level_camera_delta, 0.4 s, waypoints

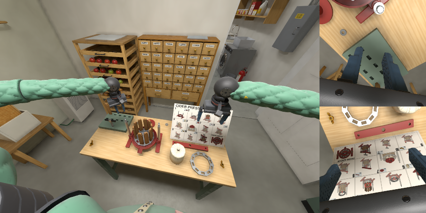R 274 447 382, 0 100 0, -99 0 17, 110. L -275 528 539, 1 100 0, -87 1 -49, 32. Camera 800, 0 67 74, 100 0 0

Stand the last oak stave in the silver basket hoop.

R500500500 L394539598501452501506
